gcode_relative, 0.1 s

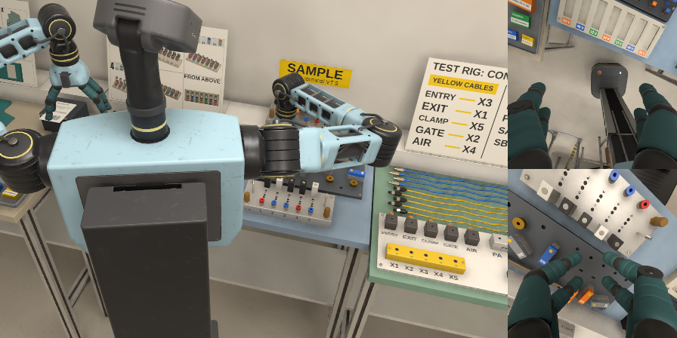R 433 -325 126, -1 1 -100, -28 96 1, 25, tips 19 -20 131, 19 21 131, -19 21 131, -19 -21 131. L 362 204 341, 0 0 -100, 0 -100 0, 112, tips 19 66 131, 19 -66 131, -19 -66 131, -19 66 131. Base. Camera -620 -89 992, 75 -11 -66, -11 -99 4

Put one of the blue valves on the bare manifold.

T1 G91 G1 X10.4 Y-21.5 Z-7.8 A-0.1 B-0.3 C-9.5 S25.1
